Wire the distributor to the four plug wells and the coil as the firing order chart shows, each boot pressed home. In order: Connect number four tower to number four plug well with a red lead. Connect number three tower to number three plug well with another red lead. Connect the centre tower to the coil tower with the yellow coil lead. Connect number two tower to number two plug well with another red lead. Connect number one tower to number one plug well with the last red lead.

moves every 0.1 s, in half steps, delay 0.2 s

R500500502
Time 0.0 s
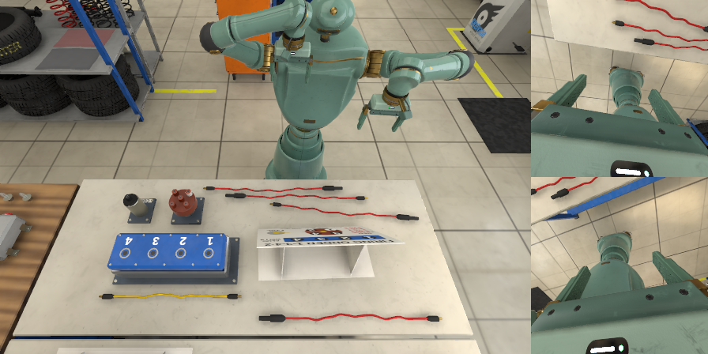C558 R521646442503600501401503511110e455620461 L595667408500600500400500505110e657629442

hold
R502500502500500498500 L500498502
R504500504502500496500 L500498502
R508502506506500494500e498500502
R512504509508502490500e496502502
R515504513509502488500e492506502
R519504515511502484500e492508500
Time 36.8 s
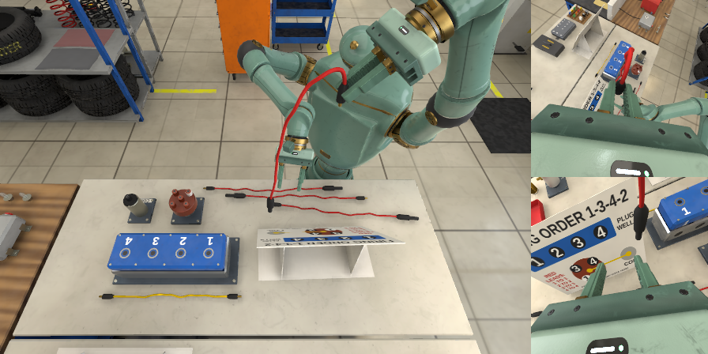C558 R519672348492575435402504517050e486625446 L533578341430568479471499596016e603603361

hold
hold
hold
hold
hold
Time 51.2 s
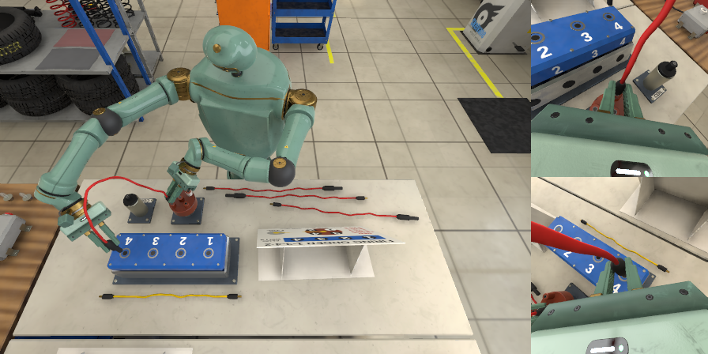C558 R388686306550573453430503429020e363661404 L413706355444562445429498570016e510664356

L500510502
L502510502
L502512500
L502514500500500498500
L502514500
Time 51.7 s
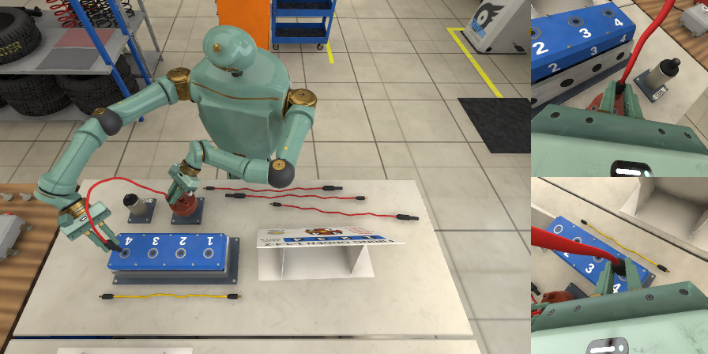C558 R388686306550573453430503429020e363661404 L413709355444561445429498570016e510666356

L502516500
L502520500
L502522500
L502520500
L502526500
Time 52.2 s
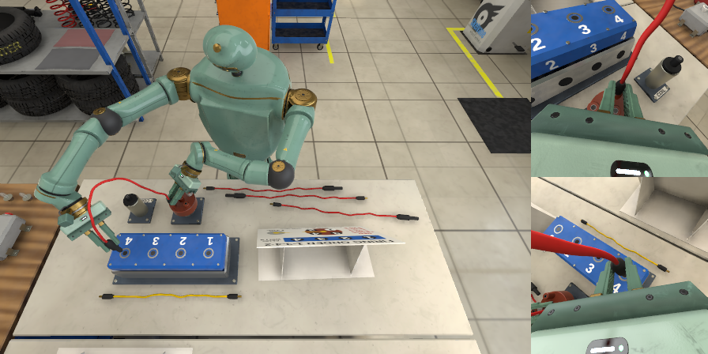C558 R388686306550573453430503429020e363661404 L413711355444561444429499570016e510667356

L502528500e496504502
L500500498504500496500e500496500
L500500498504500496500
hold
hold
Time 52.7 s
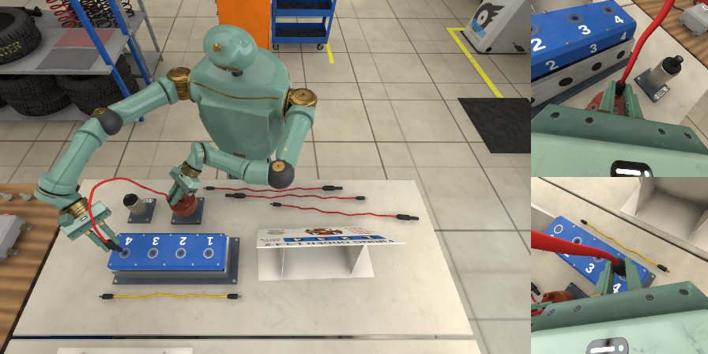C558 R388687306550573453430503429020e363661404 L413711355444561444429499570016e510668356

hold
hold
L502500500502498498500
L502498500
hold
hold
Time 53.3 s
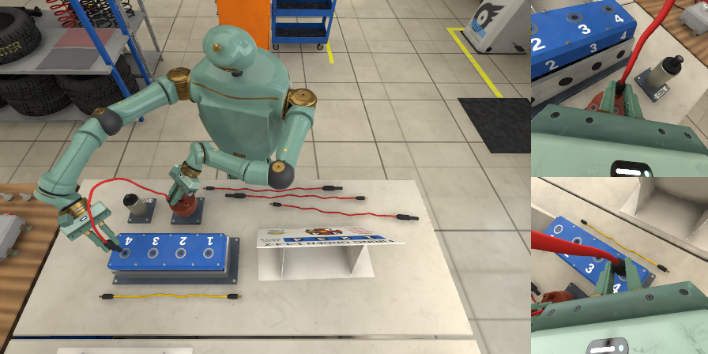C558 R388686306550573453430503429020e363660404 L413711355444561444429499570016e510668356

L502496500
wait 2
R502502502
R502506502
R502510502 L502498500
R502510500500498500500 L502498500498500500514
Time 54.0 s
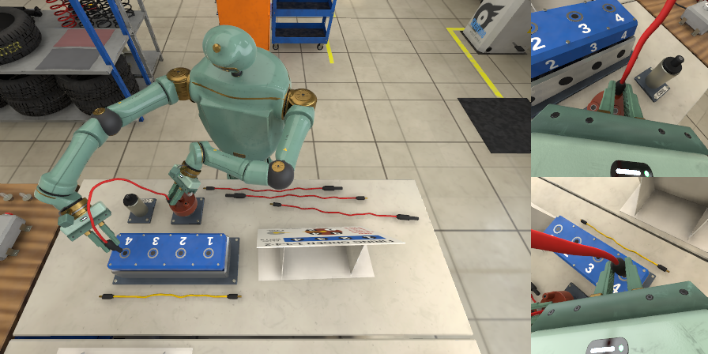C558 R388687306550573453430503429020e363661404 L413711355445562445428498570016e510667356

R502510500 L502500500498500500512
R502510500
R502510502
R500510502
R500510502 L500498502
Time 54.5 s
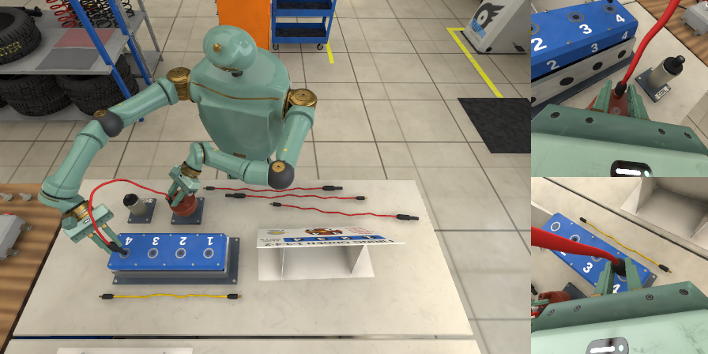C558 R388690306551573454430503428020e363663404 L413711355445562444428499570028e510667356

R502510502
R502510502
R500510502
R500510502
R500510502
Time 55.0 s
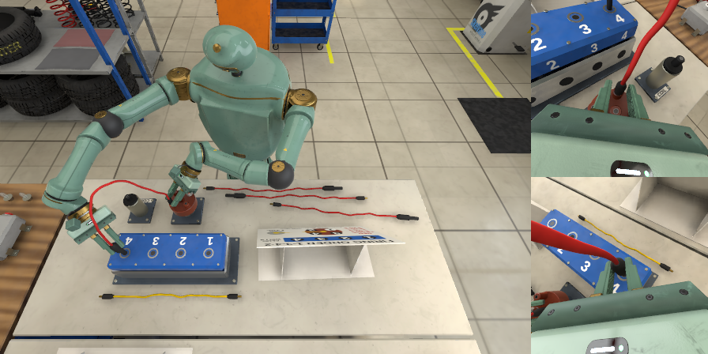C558 R388693306550573454430503428020e362664404 L413711355445562444428499570028e510667356

R502512502
R502510502
R502510502
R502510500
R502510500
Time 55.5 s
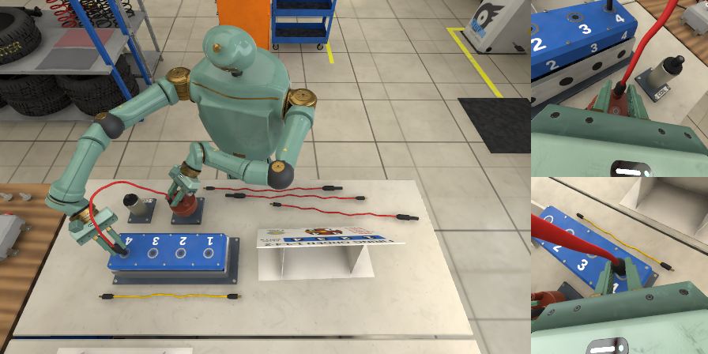C558 R388696306550573453430502428020e362666404 L413711355445562444428499570028e510667356

R502514500
R502516500
R502520500
R502516500
R502518500
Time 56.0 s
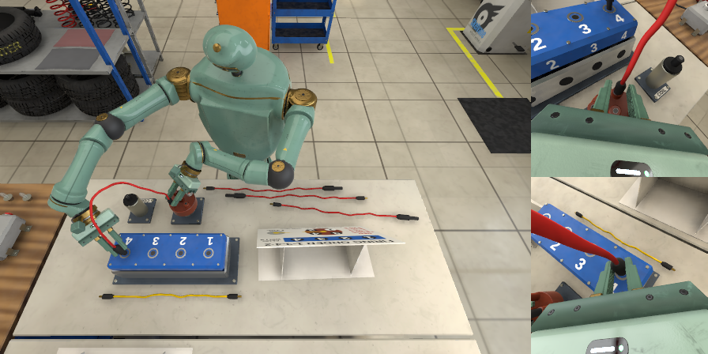C558 R388699306551572453430503429020e362667404 L413711355445562444428499570028e510667356

R502522500
R502526500
R502530500
R502530500
R502528500
